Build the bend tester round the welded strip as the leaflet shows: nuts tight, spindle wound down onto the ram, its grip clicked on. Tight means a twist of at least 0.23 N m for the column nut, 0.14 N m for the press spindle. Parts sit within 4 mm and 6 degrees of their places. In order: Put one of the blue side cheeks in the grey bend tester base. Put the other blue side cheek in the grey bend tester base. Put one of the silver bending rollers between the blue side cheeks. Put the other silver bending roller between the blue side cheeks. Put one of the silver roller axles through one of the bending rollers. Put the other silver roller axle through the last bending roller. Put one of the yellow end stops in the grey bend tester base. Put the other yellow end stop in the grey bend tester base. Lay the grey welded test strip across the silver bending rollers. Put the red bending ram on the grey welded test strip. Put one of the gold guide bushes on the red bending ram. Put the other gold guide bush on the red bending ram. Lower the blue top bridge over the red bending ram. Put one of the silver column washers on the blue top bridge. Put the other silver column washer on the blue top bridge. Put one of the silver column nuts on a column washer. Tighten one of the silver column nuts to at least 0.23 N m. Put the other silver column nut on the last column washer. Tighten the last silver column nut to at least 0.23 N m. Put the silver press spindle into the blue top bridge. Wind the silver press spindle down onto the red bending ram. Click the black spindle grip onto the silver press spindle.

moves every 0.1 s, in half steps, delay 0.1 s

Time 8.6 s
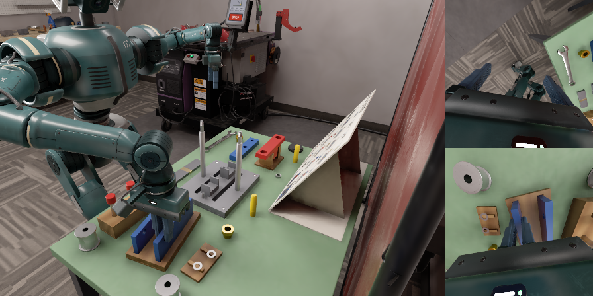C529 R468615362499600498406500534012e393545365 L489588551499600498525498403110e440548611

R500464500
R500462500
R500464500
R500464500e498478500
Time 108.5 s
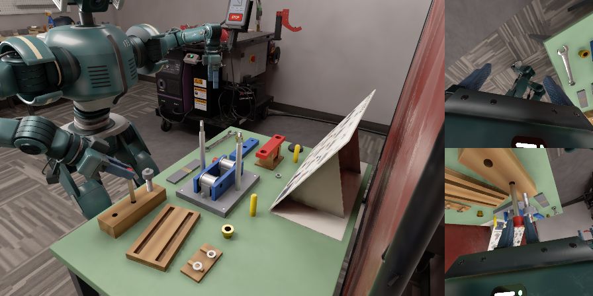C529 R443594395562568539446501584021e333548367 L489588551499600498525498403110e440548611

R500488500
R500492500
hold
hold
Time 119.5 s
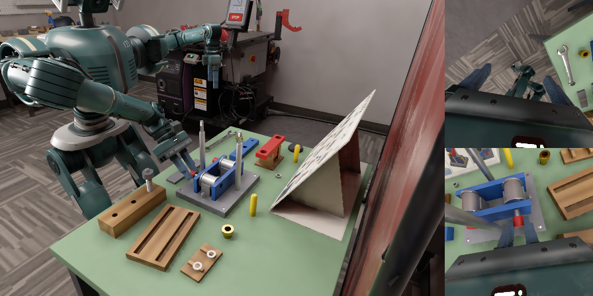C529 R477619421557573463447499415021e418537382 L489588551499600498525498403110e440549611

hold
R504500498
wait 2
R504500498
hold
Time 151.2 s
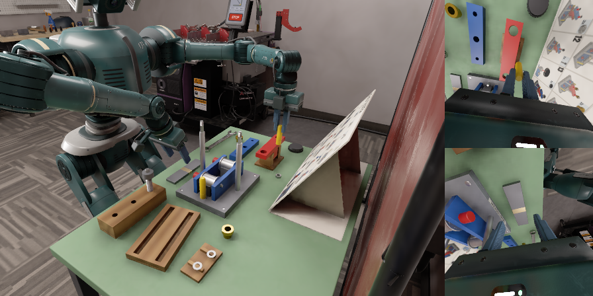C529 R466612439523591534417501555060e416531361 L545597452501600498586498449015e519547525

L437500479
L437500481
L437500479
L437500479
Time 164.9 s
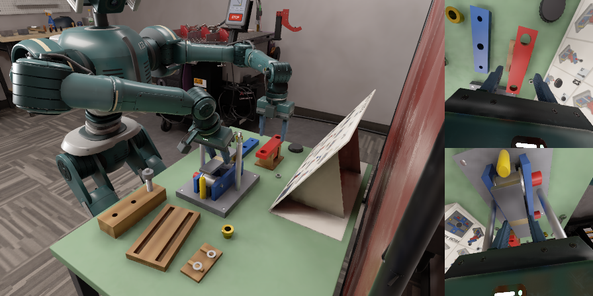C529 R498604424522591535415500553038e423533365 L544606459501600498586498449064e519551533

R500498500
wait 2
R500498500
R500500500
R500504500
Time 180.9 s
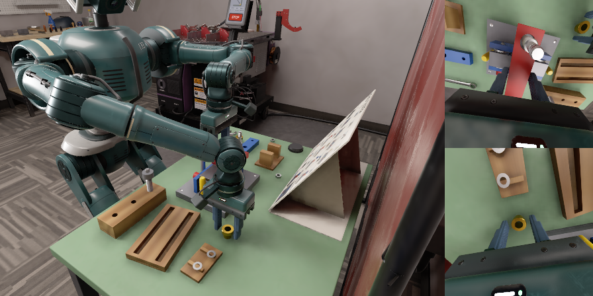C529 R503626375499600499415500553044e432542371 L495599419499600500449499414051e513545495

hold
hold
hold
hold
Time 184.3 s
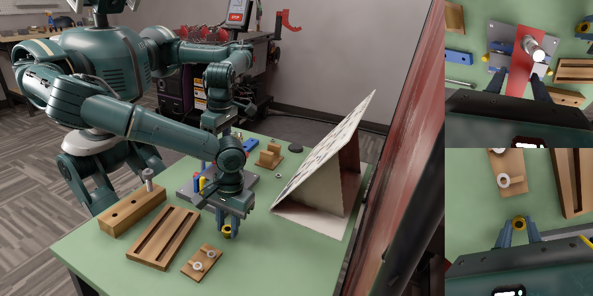C529 R503625375499600499415500553028e432542371 L495599419499600500449499414052e514545495

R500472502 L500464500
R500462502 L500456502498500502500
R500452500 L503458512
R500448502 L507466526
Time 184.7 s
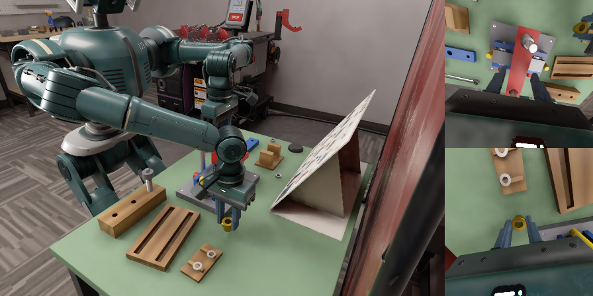C529 R503617375499600499415500553029e431538370 L495590420498600499449498414052e514541497

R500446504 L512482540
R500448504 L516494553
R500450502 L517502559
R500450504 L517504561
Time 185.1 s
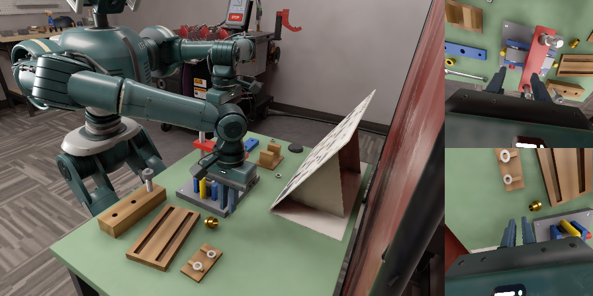C529 R503606376499600499415500553004e429532370 L499588431498600499449498414052e517540507

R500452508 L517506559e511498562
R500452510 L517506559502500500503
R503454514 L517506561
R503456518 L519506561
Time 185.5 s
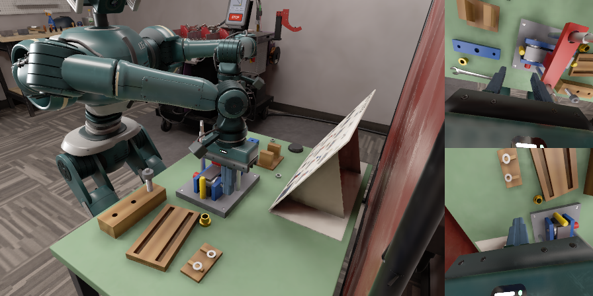C529 R503595378499600499415500553000e428527371 L502589445498600499449499414055e519541521

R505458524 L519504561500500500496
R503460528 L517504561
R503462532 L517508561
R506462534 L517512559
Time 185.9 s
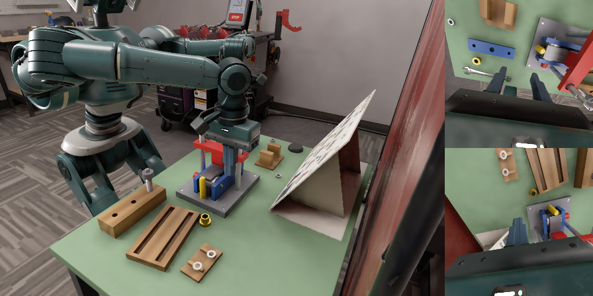C529 R504586384499600499415500553000e429522373 L506590458498600499449498414051e518542536

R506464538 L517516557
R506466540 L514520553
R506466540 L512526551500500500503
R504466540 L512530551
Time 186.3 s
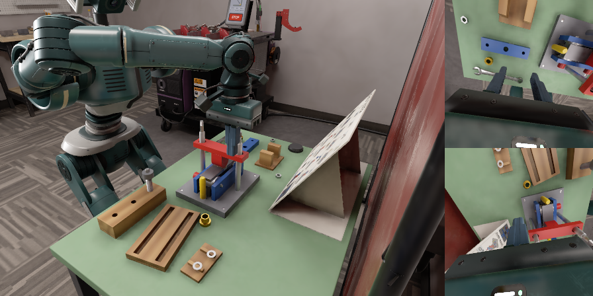C529 R505578393499600499415500553000e431518377 L509595471498600499449498414052e515545549

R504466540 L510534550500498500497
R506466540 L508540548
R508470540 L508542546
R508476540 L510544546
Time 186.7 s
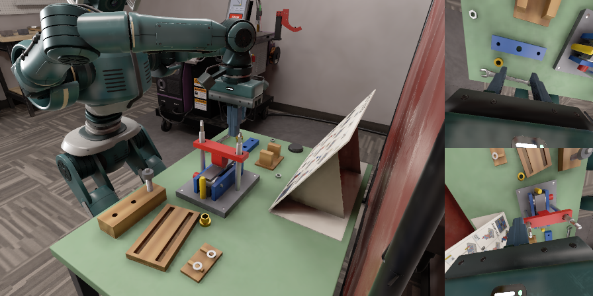C529 R507571402499600499415500553000e433514381 L512603482498600499450498414049e511549560

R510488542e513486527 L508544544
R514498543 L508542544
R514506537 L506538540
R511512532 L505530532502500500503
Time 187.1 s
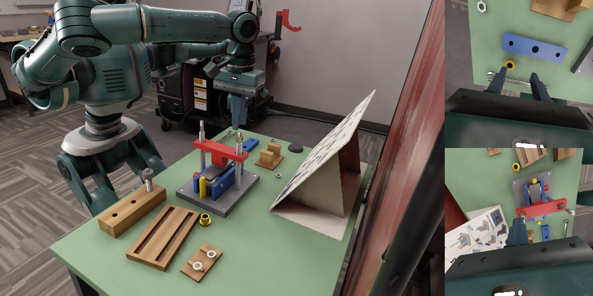C529 R509569411499600499415500553000e436513387 L513613491498600499450498414049e505551569

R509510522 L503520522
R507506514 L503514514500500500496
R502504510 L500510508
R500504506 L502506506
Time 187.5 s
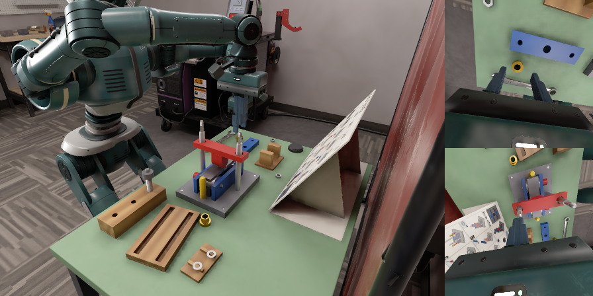C529 R511571415499600499415500553000e438514389 L514616495498600499449499414048e503551572

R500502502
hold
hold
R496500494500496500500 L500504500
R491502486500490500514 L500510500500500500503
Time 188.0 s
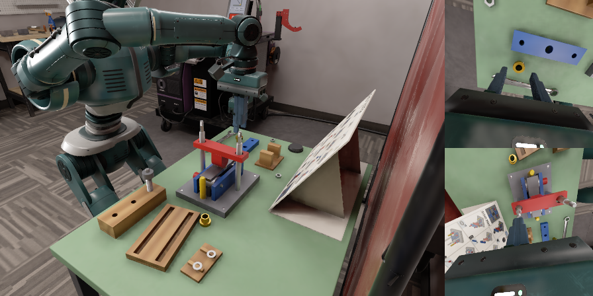C529 R511571415499600499415500553000e438514388 L514617495498600499450499414048e503552572

R485502477500482500508 L498514500
R481506471500476500510 L500518502
R476508465500472500500 L500522502
R472508461500468500508 L500524500500500500497
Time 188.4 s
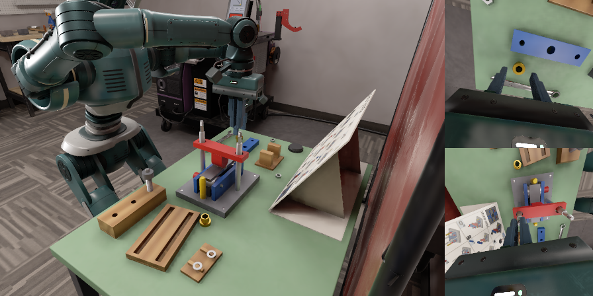C529 R507572411499600499409500542008e435514384 L514620495498600500449499414048e503552572

R472510459500466500500 L500526500
R474512461500466500505 L500526502500500500496e502500498
R476512465500468500500 L500522500
R477514469500468500503 L500516500
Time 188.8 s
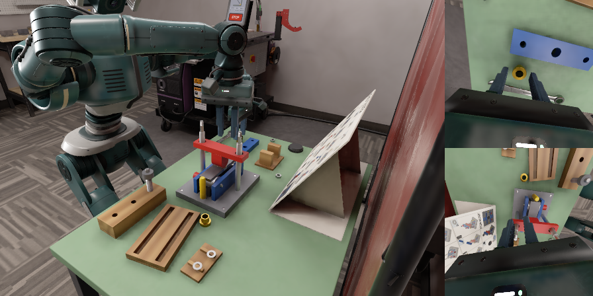C529 R500575401500600499401500514021e428516375 L514626496498600500449499414045e504553571

R479518473500466502500 L498514500
R483522475500466500503 L500508500
R485526481500468500500 L502504500
R485528485500468500503 L500502500
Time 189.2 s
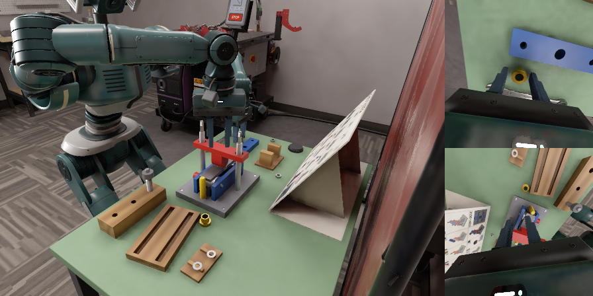C529 R496579395501600499401500488027e423520370 L514628495498600499449499414045e504554571

R487528487500466500500e489510488 L500502500
R489528486500466500504
R489528486500468500500
R489530486500468500503
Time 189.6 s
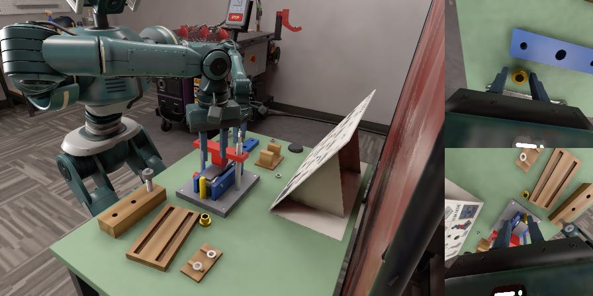C529 R493585393501600499406500466034e421522367 L514629495498600499449499414045e504554571

R487530489500468500500
R487530489498466500503
R489530488500468500500
R489532486500468500500
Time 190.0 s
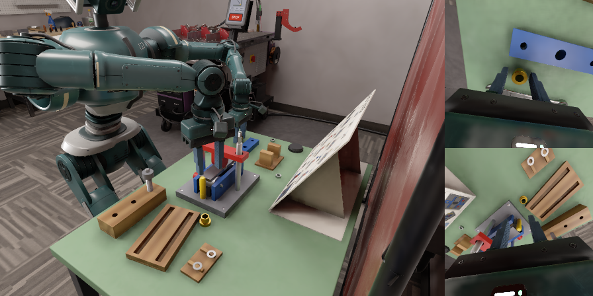C529 R489592389501600499420500440040e419527364 L514629495498600499449499414045e504554571

R489538488500470500500
R492544490500474500500
R494554494500476500500
R498560496500478500505
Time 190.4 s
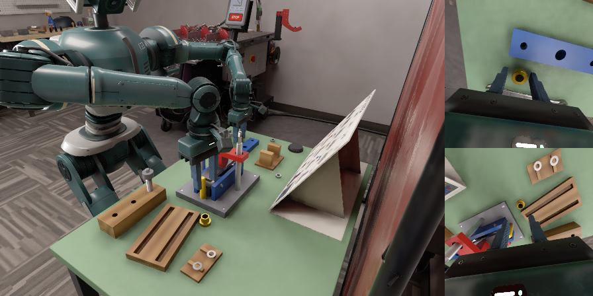C529 R487601387501600499435500424040e418533362 L514629495498600499449499414045e504554571

R498556498500482500500e508520500
R498546500500488500500
R498534500500492500500
R500524498500494500500
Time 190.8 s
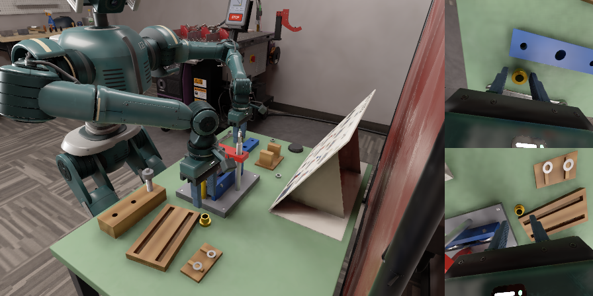C529 R486613386501600500445500417045e419537362 L514629495498600499449499414045e504554571

R502512500500496500500
R500508500
R500504500500500500503
hold
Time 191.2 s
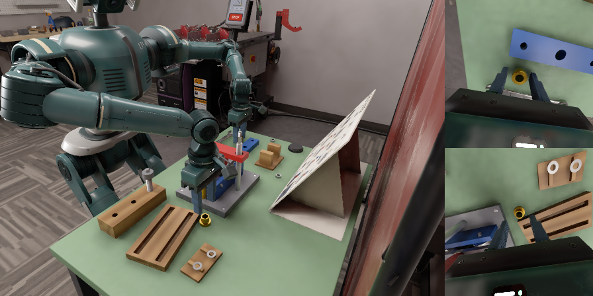C529 R486616386501600500447500415045e419538362 L514629495498600499449499414045e504554571

R500500500500500500494
hold
hold
hold
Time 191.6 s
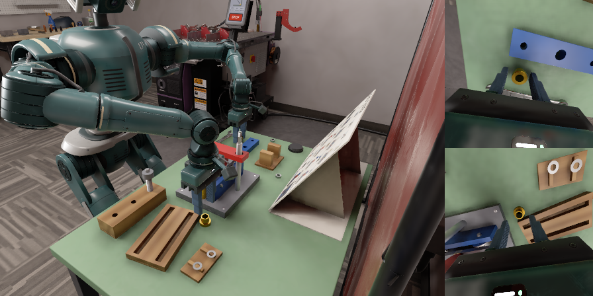C529 R486616386501600500447500415042e419538362 L514629495498600499449499414045e504554571

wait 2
L500500500500500500460
L500500500500500500460
L500500500500500500461
hold
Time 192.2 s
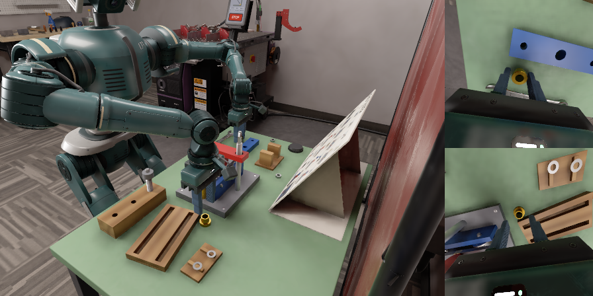C529 R486616386501600500447500415042e419538362 L514629495498600499449499414029e504554571

hold
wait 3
L500490498
L500480498
L500466496
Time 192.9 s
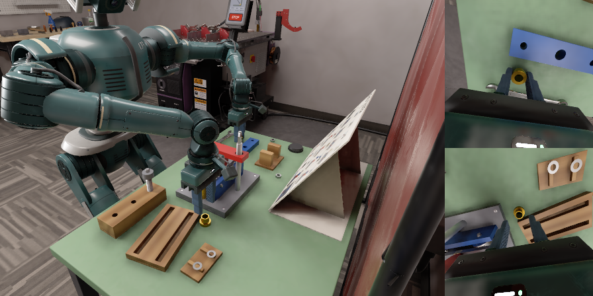C529 R486616386501600500447500415042e419538362 L514627495498600499449499414029e504553571

L500454494
L498444492
L498438490
L497438488
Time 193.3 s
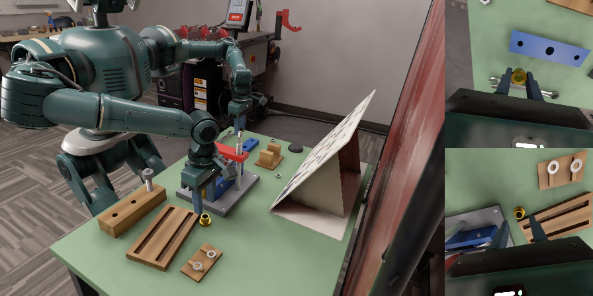C529 R486616386501600500447500415042e419538362 L514616494498600499450499414029e504551571

L497440486
L499444480
L499450472
L498456466
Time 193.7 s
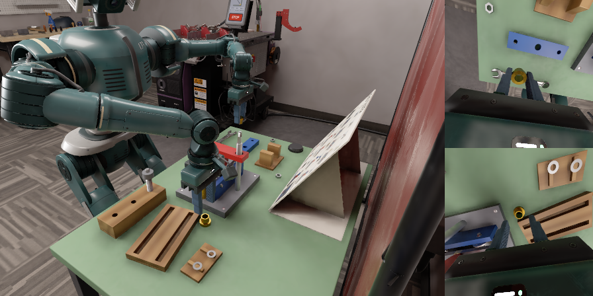C529 R486616386501600500447500415042e419538362 L513603490498600499449499414029e507548567

L500460460
Re500502500 L500466452e526482453
L500472446
L499472442
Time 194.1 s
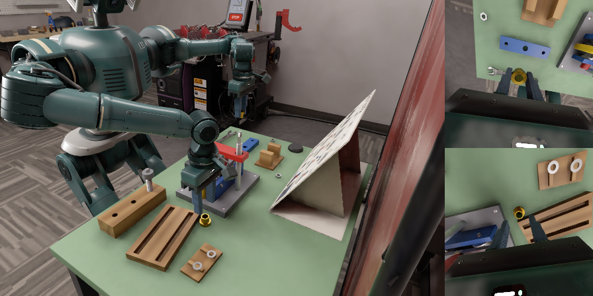C529 R486616386501600500447500415042e419538362 L513595480498600500449499414029e512545557

L497474442
L499474440
L499474440
L499472440
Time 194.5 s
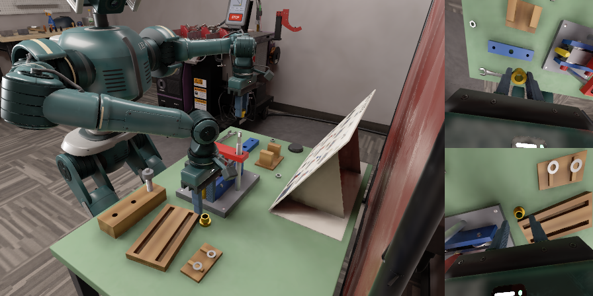C529 R486616386501600500447500415042e419538362 L513589467498600500449499414029e517542543

L499472440
L499472440
L499474442
L499474442
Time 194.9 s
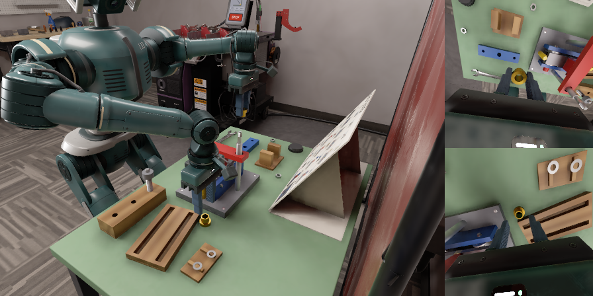C529 R486616386501600500447500415042e419538362 L513584455498600500449499414029e519540532

L499474440
L499474440
L499474442e491476442
L501472442
